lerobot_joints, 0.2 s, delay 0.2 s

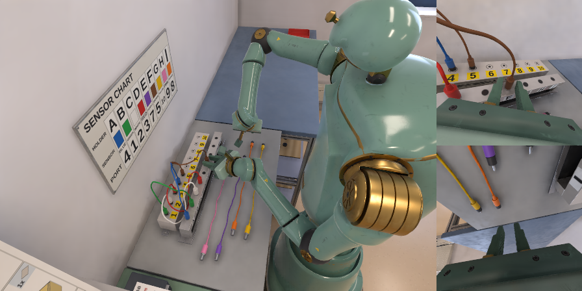R joints 101 30 -129 117 110 -112 37, 372 -267 80, 0 -58 -81, 100 0 0, 21. L joints 11 -4 -41 103 -7 -53 35, 493 -62 85, 82 -38 -42, -42 -91 0, 26. Torso joints 322. Base. Camera 269 549 836, 20 -67 -72, -97 -24 -5
{"right_j1.pos": 100.8, "right_j2.pos": 30.3, "right_j3.pos": -129.2, "right_j4.pos": 117.5, "right_j5.pos": 110.4, "right_j6.pos": -111.6, "right_j7.pos": 37.4, "right_grip.pos": 19, "left_j1.pos": 10.8, "left_j2.pos": -3.8, "left_j3.pos": -40.6, "left_j4.pos": 102.8, "left_j5.pos": -6.8, "left_j6.pos": -52.6, "left_j7.pos": 35.0, "left_grip.pos": 24, "t1.pos": 322.1, "forward.pos": 0.0, "left.pos": 0.0, "turn_left.pos": 0.0}

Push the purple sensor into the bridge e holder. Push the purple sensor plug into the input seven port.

{"right_j1.pos": 100.8, "right_j2.pos": 30.3, "right_j3.pos": -129.2, "right_j4.pos": 117.4, "right_j5.pos": 110.4, "right_j6.pos": -111.6, "right_j7.pos": 37.4, "right_grip.pos": 19, "left_j1.pos": 9.3, "left_j2.pos": -3.8, "left_j3.pos": -40.9, "left_j4.pos": 106.5, "left_j5.pos": -5.9, "left_j6.pos": -56.0, "left_j7.pos": 34.4, "left_grip.pos": 24, "t1.pos": 322.1, "forward.pos": 0.0, "left.pos": 0.0, "turn_left.pos": 0.0}
